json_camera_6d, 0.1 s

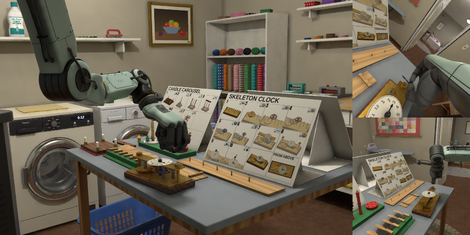R -7 111 1140, 9 99 10, 76 0 -65, 0, tips 22 42 129, 25 67 131, 8 54 76, -13 52 68. Base. Camera 415, -3 -99 -16
{"arm": {"position": [-0.007, 0.111, 1.140], "rotation": [0.646, -0.139, 0.751, 0.758, -0.004, -0.652], "gripper": 0.000, "thumb": [0.022, 0.042, 0.129], "index": [0.025, 0.067, 0.131], "middle": [0.008, 0.054, 0.076], "ring": [-0.013, 0.052, 0.068]}, "base": [0.000, 0.000, 0.000]}

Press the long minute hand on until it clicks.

{"arm": {"position": [-0.037, 0.110, 1.181], "rotation": [0.533, -0.151, 0.832, 0.841, -0.016, -0.541], "gripper": 0.000, "thumb": [0.023, 0.049, 0.126], "index": [0.025, 0.060, 0.127], "middle": [0.008, 0.054, 0.076], "ring": [-0.013, 0.052, 0.068]}, "base": [0.000, 0.000, 0.000]}
